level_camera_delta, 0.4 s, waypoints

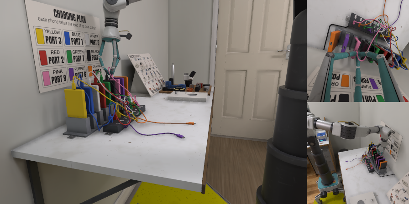R -199 96 924, -6 98 -17, -43 -17 -88, 0, tips 0 -11 197, 3 3 198, -3 3 198. Base. Camera 286, 0 25 97, 100 2 0

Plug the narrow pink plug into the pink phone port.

R502498501500501500567t500535483i455474468m545474468 B500500500
